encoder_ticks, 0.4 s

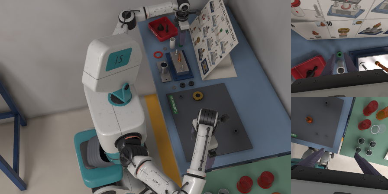R joints 137 66 -98 116 124 -112 56, 320 -300 173, 0 0 -100, 0 -100 0, 128. L joints 110 52 -108 61 -79 95 1, 542 456 35, 0 0 -100, -12 -99 0, 37. Torso joints 207. Base. Camera -43 -844 1425, 15 57 -81, 95 -32 -4
3604,2797,936,3365,3458,770,2680,128,3300,2644,821,2743,1155,3124,2055,37,207,0,0,2048

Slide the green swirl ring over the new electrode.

3604,2795,936,3365,3458,770,2680,128,3288,2648,821,2753,1152,3108,2059,37,206,0,0,2048
